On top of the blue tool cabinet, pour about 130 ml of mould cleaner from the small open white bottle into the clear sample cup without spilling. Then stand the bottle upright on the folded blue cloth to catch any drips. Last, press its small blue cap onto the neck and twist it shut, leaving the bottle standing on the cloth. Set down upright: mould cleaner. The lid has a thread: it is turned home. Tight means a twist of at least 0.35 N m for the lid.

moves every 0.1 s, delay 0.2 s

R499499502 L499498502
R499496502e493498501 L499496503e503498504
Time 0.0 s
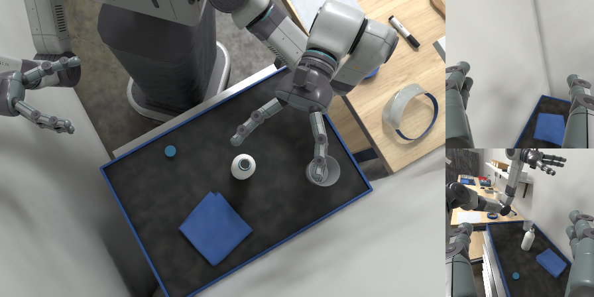C583 R425676300599510503506472404126t500425646i512574647m488574647e382755341 L522652267458508410416535542126t500575645i512426647m488426647e568738329

R499491503e481493503 L499490503e508490511
R499483504499500500500e474486505 L499483504499500500500e511482515
R499477504e472479506 L499477504e511476516
R499474503e474474505 L499473503e511471515
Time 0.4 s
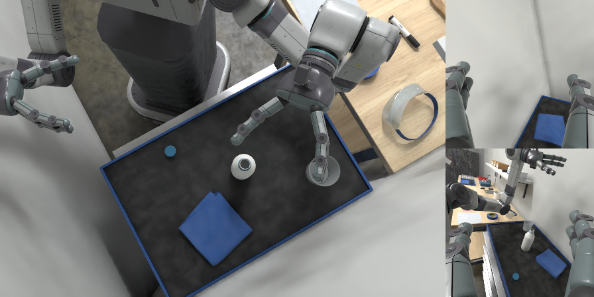C583 R425674300599511503506472404126t500425646i512574647m488574647e378754341 L522649268458508410416535542126t500575645i512426647m488426647e569735331

R499475501e479473505 L500474502e509471512
R499480500e486477506 L500480501e504479509
R499481500e490478507 L499481500e502481507
R499479501e489476506 L498479500e503478507
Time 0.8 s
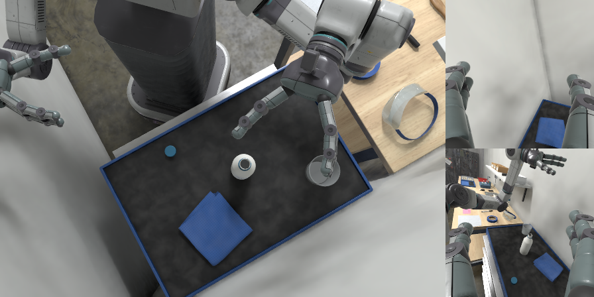C583 R425663301599511503506472404126t500425646i512574647m488574647e367743344 L523639269458507410416535542126t500575645i512426647m488426647e575723337

R499478502e489475506 L498477501e504476507
R498479502e489476506 L499478502e504477507
R499480501e490477505 L499480502e503479506
R499480501e490477505 L499480501e503479506
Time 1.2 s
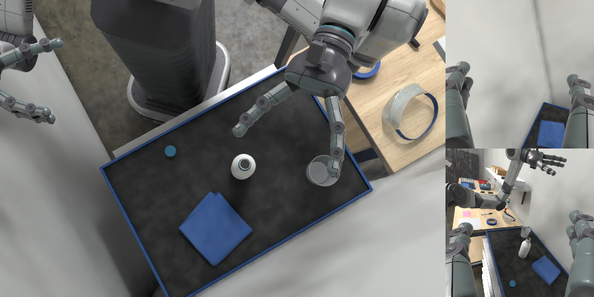C583 R425654301599511503506472404126t500425646i512574647m488574647e362732346 L522630268458507410416535542126t500575645i512426647m488426647e576713341

R499481501e490477505 L499481500e502479506
R499481500e489476506 L499480501e502478506
R498484501e488478507 L498483501e501482505
R498489502e489484507 L498489501e499489504
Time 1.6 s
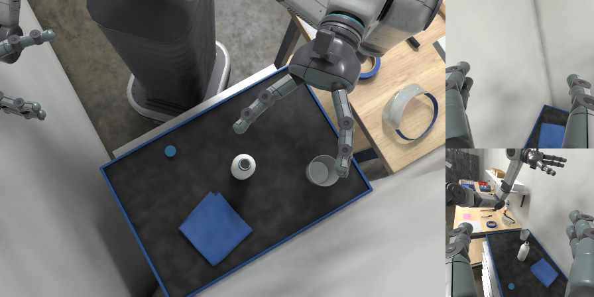C583 R425646300599511503506472404126t500425646i512574647m488574647e357722348 L522622268458507410416535542126t500575645i512426647m488426647e578703344

Re491492505
R499499501
L499500501501500500500
hold
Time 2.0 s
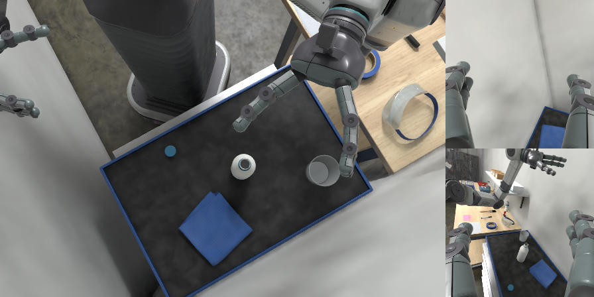C583 R425642300599510503506472404126t500425646i512574647m488574647e352715351 L522618268458507410416535542126t500575645i512426647m488426647e577698345

R499497502500500500500
L499500504t500496500i500504500m500504500
L499510506500500500500t500490500i500510500m500510500
L500523508501500501500t500488500i500512500m500512500
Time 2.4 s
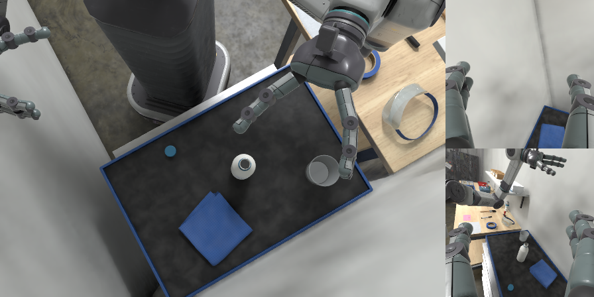C583 R425642300599510503506472404126t500425646i512574647m488574647e352715351 L522619267458508410416534542126t500575645i512426647m488426647e578698345

L500535509503500502500t500489500i500511500m500511500
L500543510503500502500t500492500i500511500m500511500
L500547512503500502500t500494500i500511500m500511500
L500549513504499503500t500495500i500504500m500504500
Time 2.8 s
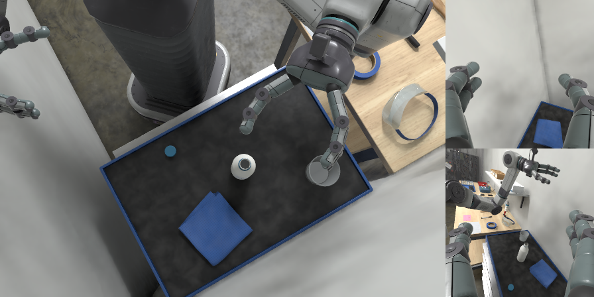C583 R425642300599510503506472404126t500425646i512574647m488574647e352715351 L523631270458509410415532543106t500562646i512439647m488439647e573710346

L500547513504499503500t500494500i500504500m500504500
L500549512504500502500t500502500i500501500m500501500
L500549512504500502500t500496501i500509500m500509500
L500550512504500502500t500500499i500502500m500502500e464535539
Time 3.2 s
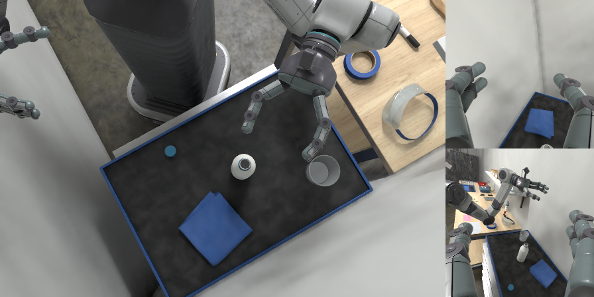C583 R425642300599510503506472404126t500425646i512574647m488574647e352715351 L523653275458512410414526543091t500555646i512447647m488447647e561731357

L500549512504500502500t500497500i500502500m500502500e461531542
L500548512504500503500t500498499i500497500m500497500e462524544
L501549512504500503500i500498500m500498500e461519547
L500549512504500502500e461514546
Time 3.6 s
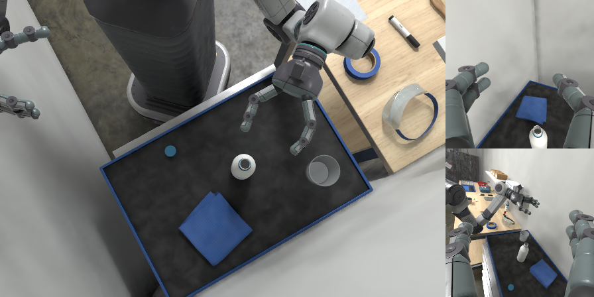C583 R425642300599510503506472404126t500425646i512574647m488574647e352715351 L524676279458515411413520545087t500554646i512451647m488451647e545747374

L500549511504500502500t500499500e461508545
L500550511504500503500e461504543
L501550512504499503500e463500540
L501549512503499502500e465497535
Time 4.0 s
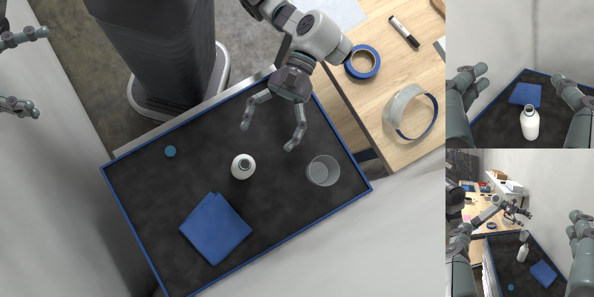C583 R425642300599510503506472404126t500425646i512574647m488574647e352715351 L524698284457519411412514545086t500552646i512449647m488449647e527753395

L500548511503500502500e468494530
L501549511504500502500e476491529
L501550512504500503500e488487533
L501549512504500503500e501485535
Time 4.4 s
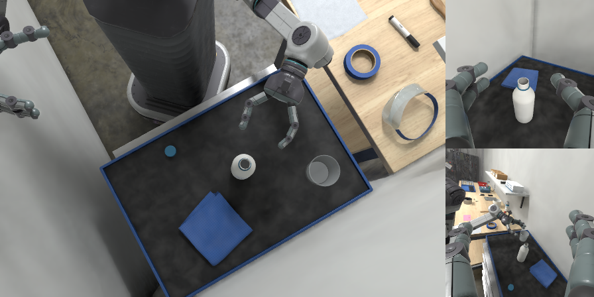C583 R424642300599510503506472404126t500425646i512574647m488574647e352715351 L524720288457521412411508545086t500552646i512449647m488449647e511752411

L501547511503500502500e501487527
L501543510503500502500e502488521
L500532508e505490516
L500520505502500501500
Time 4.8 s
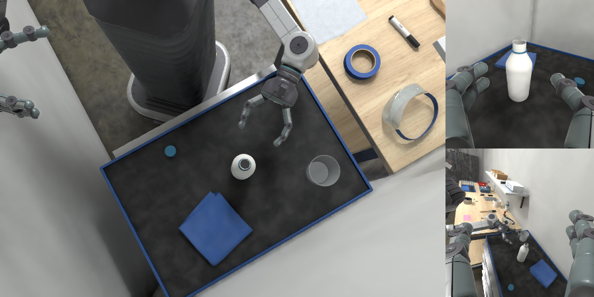C583 R424642300599510503506472404126t500425646i512574647m488574647e352715351 L525742293457524413411503545086t500552646i512449647m488449647e508747424

L500510503
hold
hold
hold
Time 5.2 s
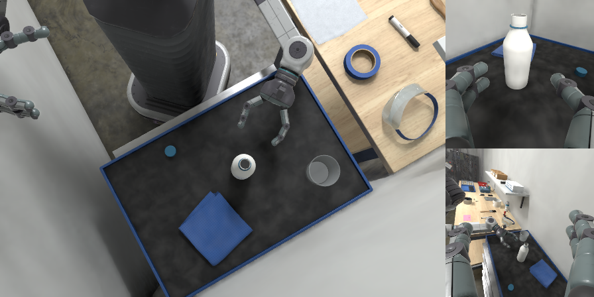C583 R424642300599510503506472404126t500425646i512574647m488574647e352715351 L525750295456526414411500545086t500552646i512449647m488449647e509744429

hold
hold
L500496502
hold
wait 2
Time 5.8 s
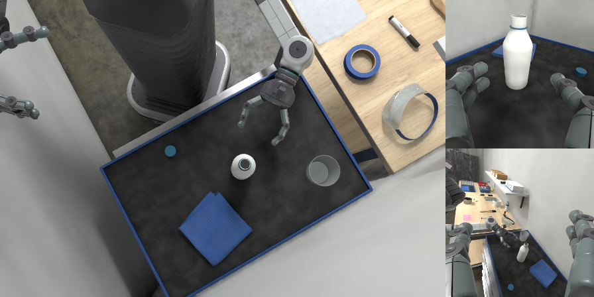C583 R424642300599510503506472404126t500425646i512574647m488574647e352715351 L525750295456526414411500545086t500552646i512449647m488449647e509744429

L496502493
L492505482
L488508473
L486510469500499500500
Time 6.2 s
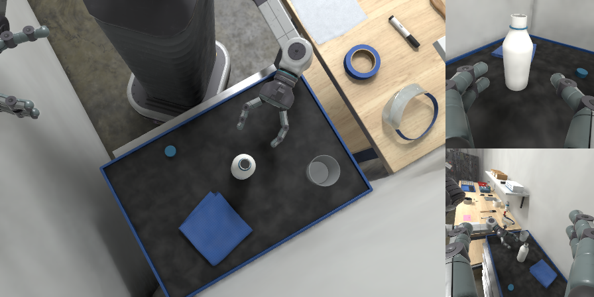C583 R424642300599510503506472404126t500425646i512574647m488574647e352715351 L524750292456526414411500545086t500552646i512449647m488449647e510744428

L485510468
L486508471e499511475
L488506477e498509478
L491504483
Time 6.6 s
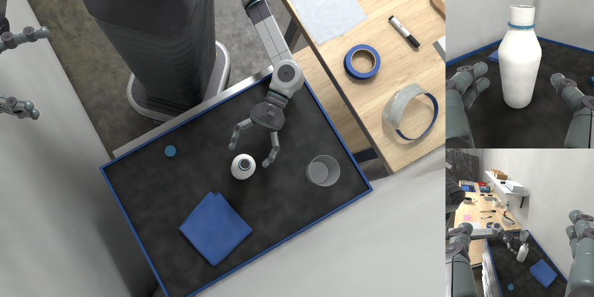C583 R424642300599510503506472404126t500425646i512574647m488574647e352715351 L518755278457526414411500545086t500552646i512449647m488449647e511749418

L495502492
L498499498
hold
R500499502
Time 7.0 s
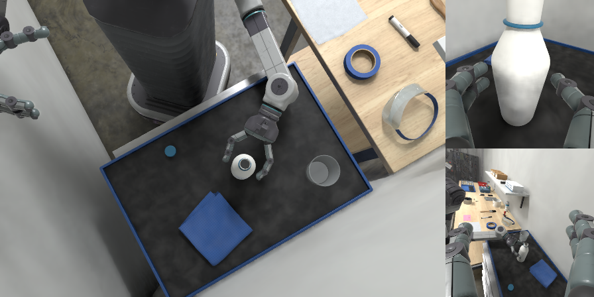C583 R424642300599510503506472404126t500425646i512574647m488574647e352715351 L515757272457526413411500545086t500552646i512449647m488449647e511752411

Lt500497500i500502500m500502500
Lt500495500i500504500m500504500
hold
Li500504500m500504500
Lt500498500i500504500m500504500
Li500504500m500504500
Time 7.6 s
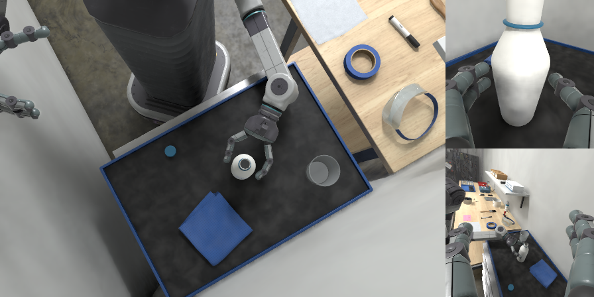C583 R424642300599510503506472404126t500425646i512574647m488574647e352715351 L515757272457526413411500545079t500548646i512452647m488452647e511752411

Lt500498500i500504500m500504500
Lt500497500i500505500m500505500
Lt500497500i500505500m500505500
Lt500497500i500505500m500505500
Lt500496500i500505500m500505500
Lt500495500i500505500m500505500
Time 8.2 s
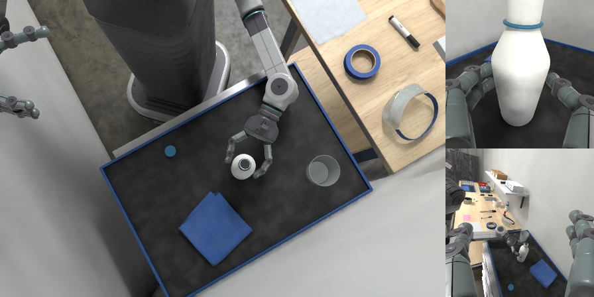C583 R425642300599510503506472404126t500425646i512574647m488574647e352715351 L515757272457526413411500545068t500544646i512459647m488459647e511752411

Lt500495500i500505500m500500499
Lt500495500i500505500m500499500
Lt500499500i500501500m500501500
Lt500490498i500508498m500509499
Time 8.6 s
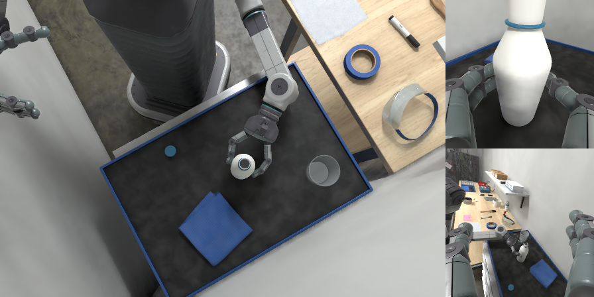C583 R425642300599510503506472404126t500425646i512574647m488574647e352715351 L515757272457526413411500545060t500540646i512464647m488462647e511752411

Lt500479495i500516496m500517497
Lt500471492i500523494m500523495
L500497502
L500487502t500472493i500523495m500523495
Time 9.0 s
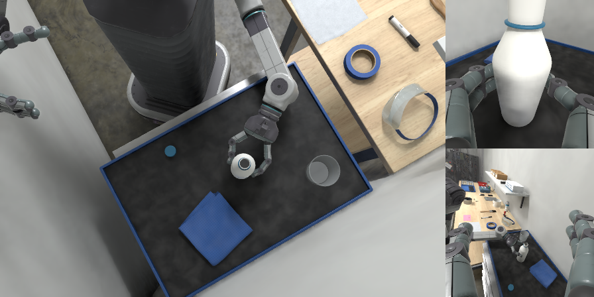C583 R424642300599510503506472404126t500425646i512574647m488574647e352715351 L515757272457526413411500545056t500538645i512465646m488464646e511752411

L500476501
L500472501
L500474502e506501496
L500484502e502501497
